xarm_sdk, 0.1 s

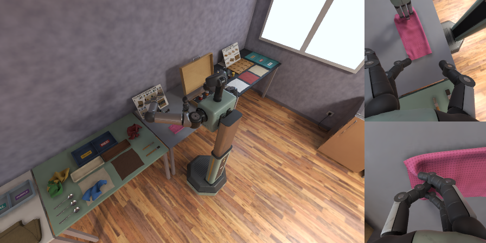R 489 -63 40, 0 0 -100, -1 100 0, 0, tips 0 3 140, 23 -5 142, 0 14 150, -23 -5 142. L 489 200 232, -21 -46 -86, -91 40 0, 59, tips 0 39 145, 23 -101 131, 0 -38 147, -23 -101 131. Base. Camera -516 891 1618, 49 -43 -76, -67 -74 -1
right.set_servo_cartesian([489.4, -63.0, 39.7, 180.0, -0.2, -179.2])
right.set_gripper_position(0)
right.move_thumb(0.0, 3.4, 139.7)
right.move_index(23.0, -5.4, 142.1)
right.move_middle(0.0, 14.3, 149.9)
right.move_ring(-23.0, -4.9, 142.1)
left.set_servo_cartesian([489.1, 199.7, 232.4, 179.8, -30.2, -113.7])
left.set_gripper_position(400)
left.move_thumb(0.0, 39.4, 144.9)
left.move_index(23.0, -100.6, 131.0)
left.move_middle(0.0, -37.6, 146.7)
left.move_ring(-23.0, -100.8, 130.8)
base.move(0.0, 0.0, 0.0)

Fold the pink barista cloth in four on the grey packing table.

right.set_servo_cartesian([487.7, -63.8, 31.9, 180.0, -0.1, -179.2])
right.move_thumb(0.0, 12.3, 134.5)
right.move_index(23.0, -6.1, 142.1)
right.move_middle(0.0, -6.4, 141.3)
right.move_ring(-23.0, -5.7, 142.1)
left.set_servo_cartesian([489.3, 199.8, 232.9, 179.8, -30.2, -113.7])
left.set_gripper_position(401)
left.move_thumb(0.0, 39.1, 144.9)
left.move_index(23.0, -103.5, 128.1)
left.move_middle(0.0, -37.7, 146.8)
left.move_ring(-23.0, -102.7, 129.0)
